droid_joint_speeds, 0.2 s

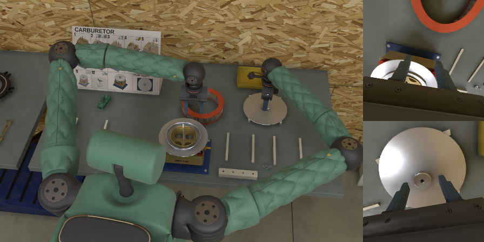R joints 96 56 -97 95 93 -87 130, 824 -391 50, 0 0 -100, 100 -3 0, 62. L joints 108 21 -96 111 -74 84 -85, 621 -99 161, 0 1 -100, 10 -99 -1, 50. Torso joints 528. Base. Camera -575 -334 1512, 63 15 -76, 21 -98 -2

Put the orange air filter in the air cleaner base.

[0.00, 0.00, 0.00, 0.00, 0.00, 0.00, 0.00, 0.43, -0.08, 0.12, -0.23, -0.29, -0.11, -0.11, 0.81, 0.55, -0.002, 0.000, 0.000, 0.00]
